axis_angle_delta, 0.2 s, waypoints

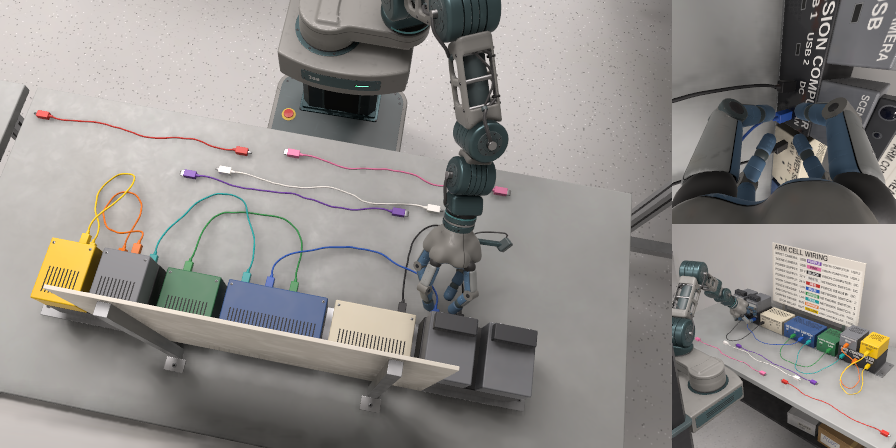R 628 323 73, 70 0 -72, 54 -65 53, 42, tips 0 -30 158, 33 0 159, 0 32 158, -30 0 158. Base. Camera 927 153 1248, -33 -5 -94, -17 98 1

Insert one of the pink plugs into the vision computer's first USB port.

position: -2.6 0.4 1.4; rotation: 0.01 0.02 1.00 8.1; gripper: 4.0; thumb: 0.0 0.0 0.0; index: -0.3 0.0 -0.1; middle: 0.0 -0.2 -0.1; ring: 0.0 0.0 0.0
base: 0.0 0.0 0.0
